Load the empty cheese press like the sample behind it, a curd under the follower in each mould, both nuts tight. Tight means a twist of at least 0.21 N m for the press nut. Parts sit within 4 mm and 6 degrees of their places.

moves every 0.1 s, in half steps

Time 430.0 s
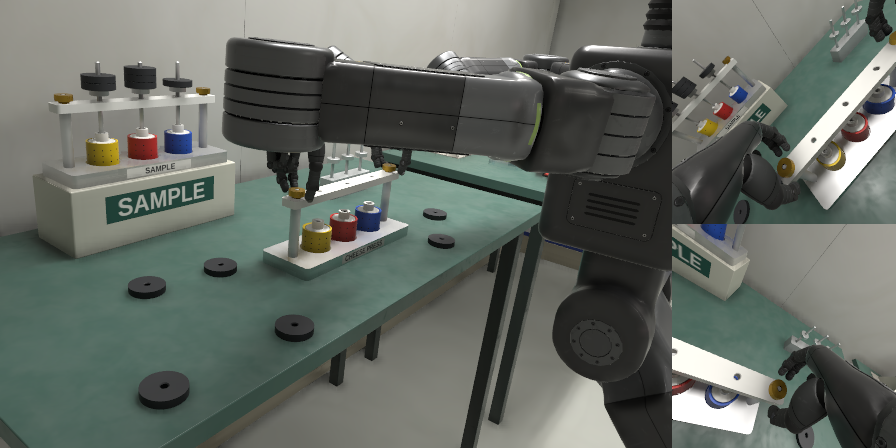C520 R538567533500600501435499576046t515516624i523577625m507577625r490540566l479539559e618517560 L493566475501600501559500419046t515484624i524423625m506423625r490460565l478461559e491514377

L499490497t500508500i499492500m500492500
L496480495t500513500i500487500m500487500
L488472490499498502500t500512500i500489500m500489500
L476468485499494502500i500493500m500493500
L459480476500492500500
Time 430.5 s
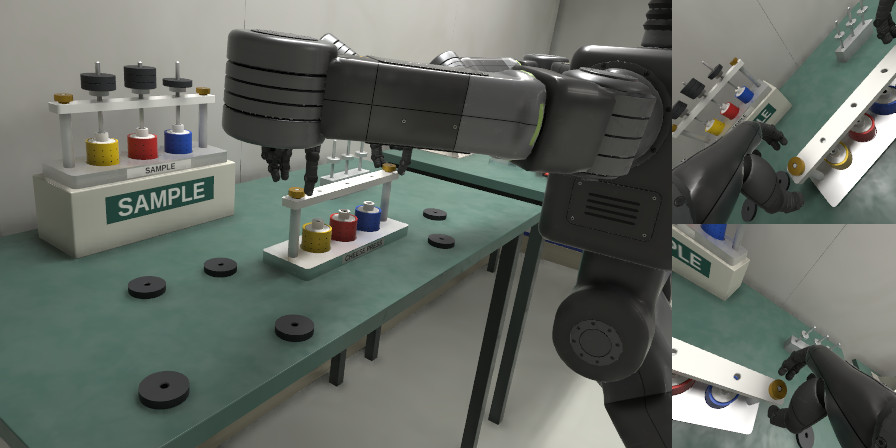C520 R538567533500600501435499576046t515516624i523577625m507577625r490540566l479539559e618517560 L490561473500600500560500420073t515497624i524409625m506409625r490460566l479461560e492513375

L441498466500490500500
L427516458500488500500
L424522456500488500500
L425526454500488500500e511508464
L426528452500488500500e512506467
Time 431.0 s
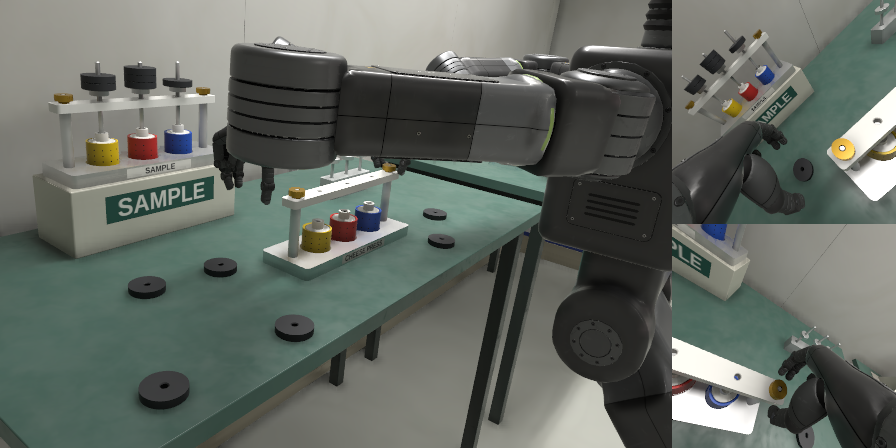C520 R538567532500600501435499576046t515516624i523577625m507577625r490540566l479539559e618517560 L471565462501600500568500427075t515498624i524408625m506408625r490460566l479461560e494515365

L426528452499488502500
L424528451501488503500
L427530455502488501500
L427532458500488500500
L434540462499490502500
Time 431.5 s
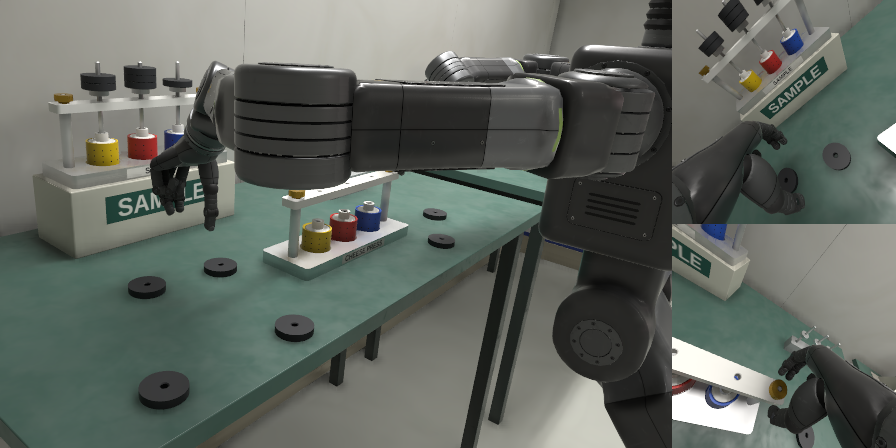C520 R538567532500600501435499576046t515516624i523577625m507577625r490540566l479539559e618517560 L453573451501600501575500434075t515498624i524408625m506408625r490460566l479461560e497518360

L441550466499492502500
L454558472
L468562479e497514508
L480558487
L488552492
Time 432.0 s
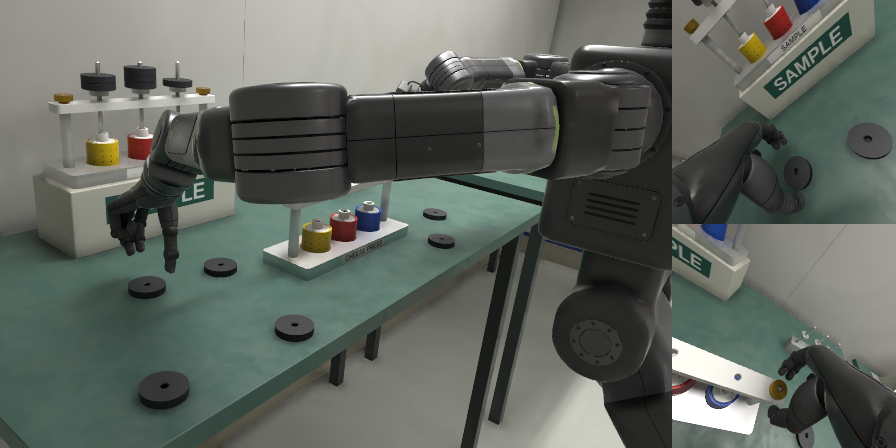C520 R538567532500600501435499576046t515516624i523577625m507577625r490540566l479539559e618517560 L439589444501600500578499437075t515498624i524408625m506408625r490460566l479461560e496522362

L495544497
L498534499
L502522501
L503512499
L503504499
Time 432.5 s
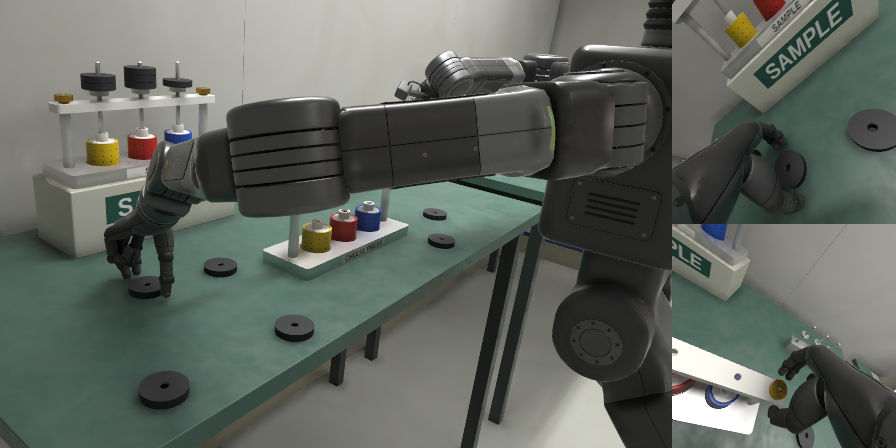C520 R538567532500600501435499576046t515516624i523577625m507577625r490540566l479539559e618517560 L438598443500600500578500437075t515498624i524408625m506408625r490460566l479461560e496525363

L503500499
hold
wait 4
L503496502
hold
hold
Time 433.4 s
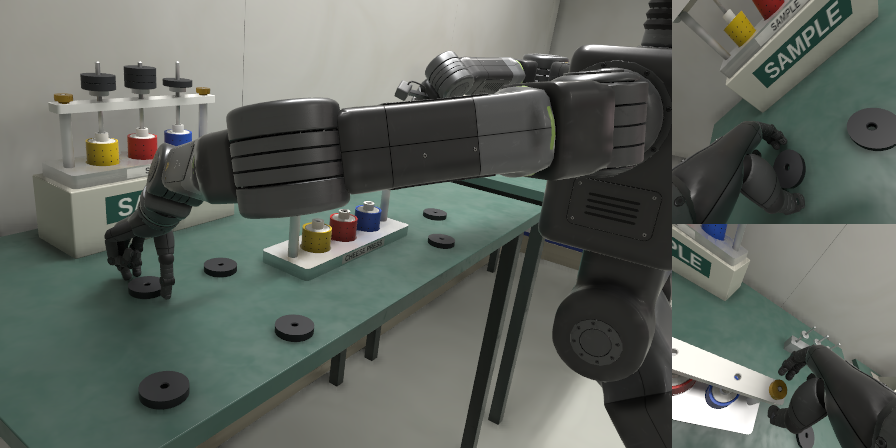C520 R538567532500600501435499576046t515516624i523577625m507577625r490540566l479539559e618517560 L438598443500600500578500437075t515498624i524408625m506408625r490460566l479461560e496526363

hold
R503490499t500498500i501502500m500502500
R504480500
R504464505m500501500 L503496499
R503454514
R499450535
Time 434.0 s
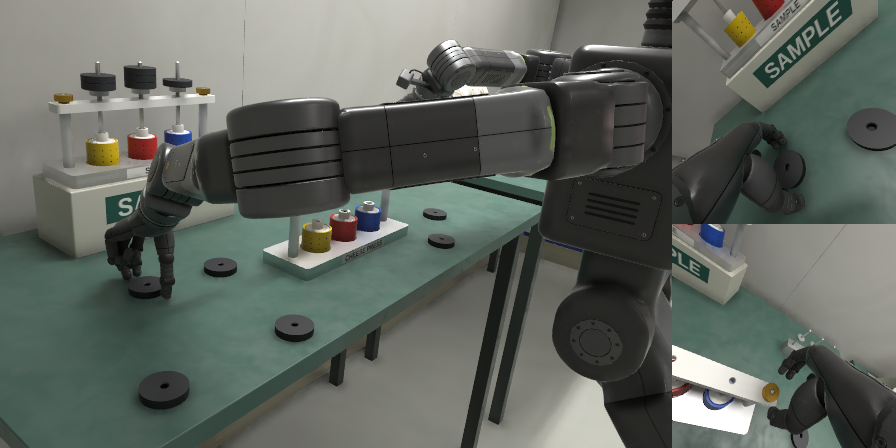C520 R538560534500600501435499576049t515515624i524579625m507579625r490540566l479539559e619514560 L438598443500600500578500437075t515498624i524408625m506408625r490460566l479461560e496526363

R495458559500498500500
R491470580
R489486591500496500500
R490496593
R492498593e526500505
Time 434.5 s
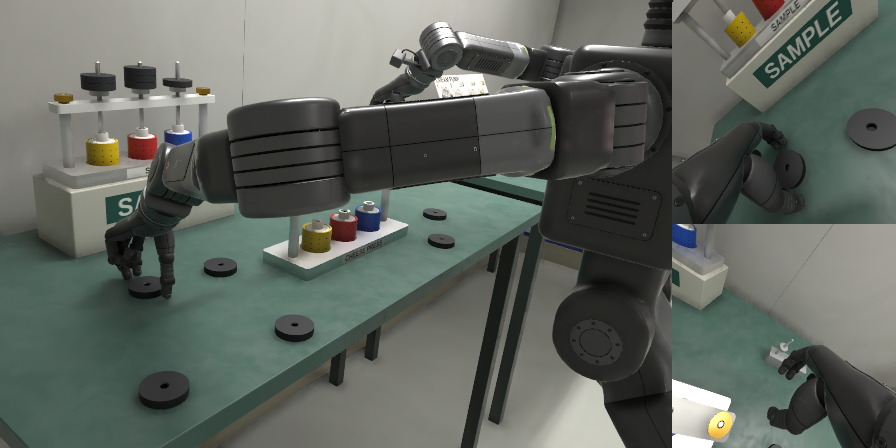C520 R536554551500600501433500575049t515515624i524579625m507579625r490540566l479539559e626513562 L438598443500600500578500437075t515498624i524408625m506408625r490460566l479461560e496526363

R494498591501496503500e519498503
R492498593
R491500592
R489498591502498501500
R488498588500496500500
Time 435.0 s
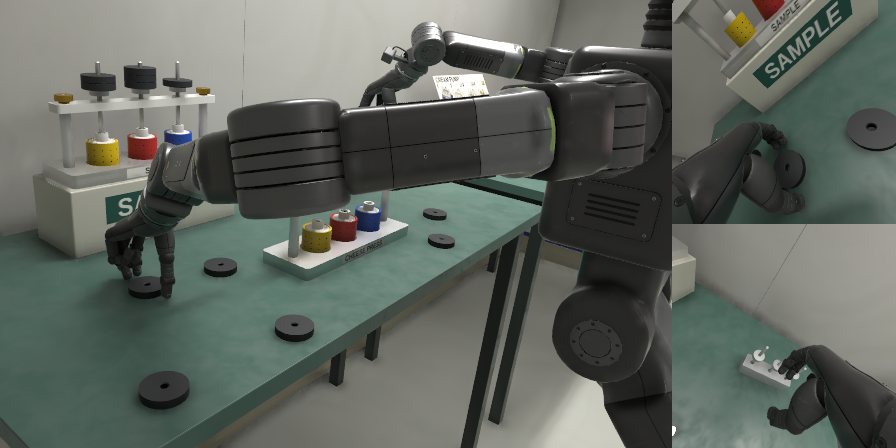C520 R532555578500600500432500573049t515515624i524579625m507579625r490540566l479539559e629514562 L438598443500600500578500437075t515498624i524408625m506408625r490460566l479461560e496526363

R487496589502496501500
R490498586
R491506584502498501500
R492524578500496500500
R492544571
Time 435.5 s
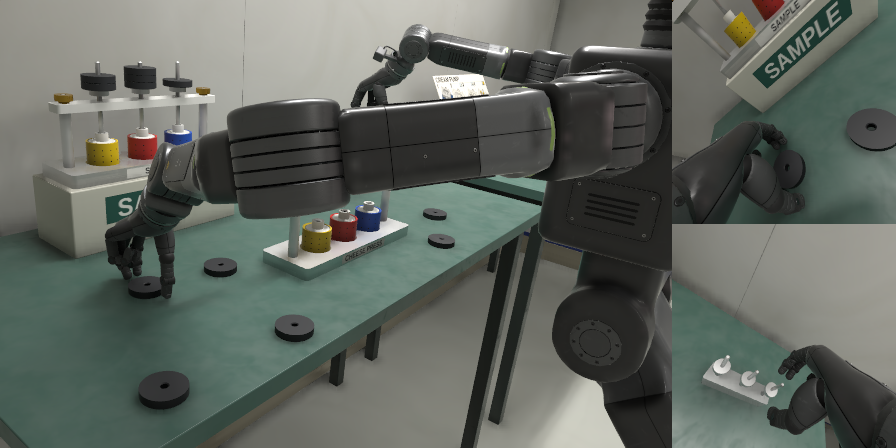C520 R529556599500600500430500571049t515515624i524579625m507579625r490540566l479539559e622516561 L438598443500600500578500437075t515498624i524408625m506408625r490460566l479461560e496526363

R493556551e477522492
R496562528e484522495
R498558511
R502554501502500501500
R500540500
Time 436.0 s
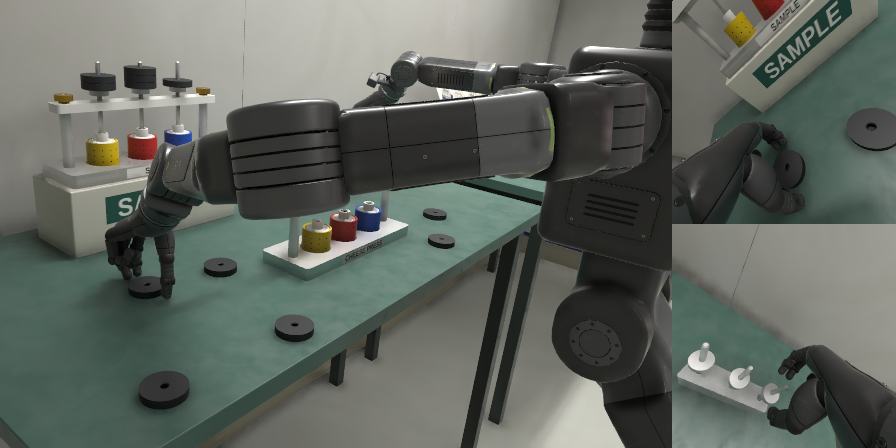C520 R528572608500600501429500570049t515515624i524579625m507579625r490540566l479539559e618522560 L438598443500600500578500437075t515498624i524408625m506408625r490460566l479461560e496526363

R502532501
R501522498
R504514498
hold
R503500499
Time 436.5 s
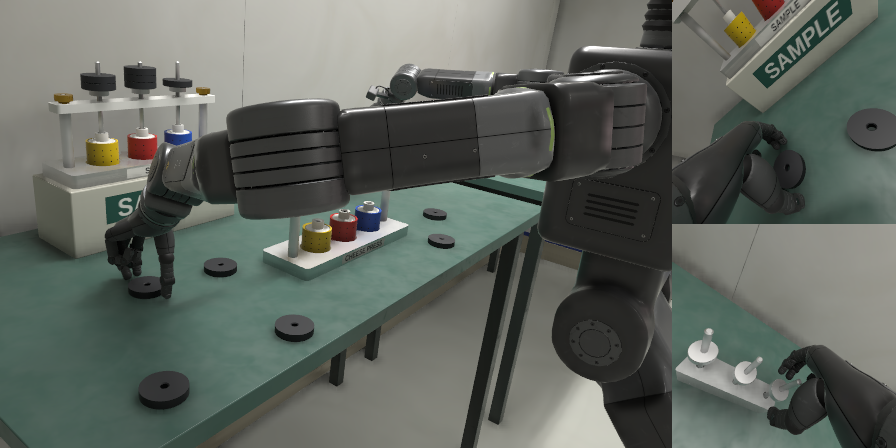C520 R528578608500600501429499570049t515515624i524579625m507579625r490540566l479539559e618525560 L438598443500600500578500437075t515498624i524408625m506408625r490460566l479461560e496526363

hold
hold
hold
R503498499
hold
R504496498
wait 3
R498498499t500505500i500495500m500495500
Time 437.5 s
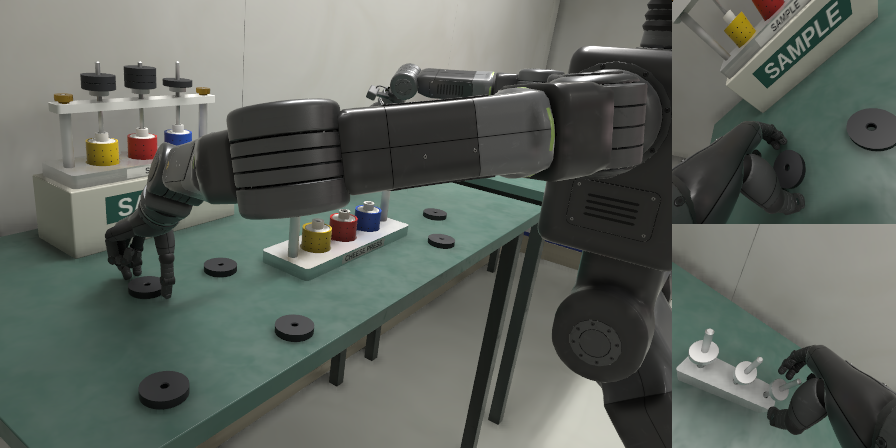C520 R528578608500600501429499570049t515515624i524579625m507579625r490540566l479539559e618525560 L438598443500600500578500437075t515498624i524408625m506408625r490460566l479461560e496526363

R496500500
Ri500495500m500495500
Rt500504500i500495500m500495500
Ri500495500m500495500
Rt500503500i500495500m500495500
